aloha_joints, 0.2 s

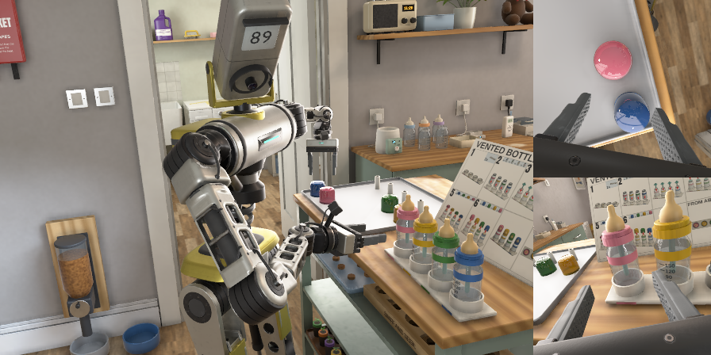R joints 43 22 -101 119 -42 -47 -96, 309 138 99, 56 81 -14, 82 -57 0, 70. L joints 97 145 -99 90 -87 93 -130, -17 612 101, 5 -20 -98, -97 -24 -1, 74. Torso joints 488. Base. Camera 647 -977 598, -47 83 -28, 88 48 -6
[1.701, 2.533, -1.720, 1.577, -1.518, 1.626, -2.276, 0.67, 0.748, 0.384, -1.766, 2.073, -0.740, -0.821, -1.673, 0.64, 0.488, 0.000, 0.000, 0.000]

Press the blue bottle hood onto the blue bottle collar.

[1.705, 2.533, -1.733, 1.472, -1.514, 1.612, -2.308, 0.67, 0.747, 0.384, -1.766, 2.072, -0.741, -0.821, -1.672, 0.64, 0.488, 0.000, 0.000, 0.000]
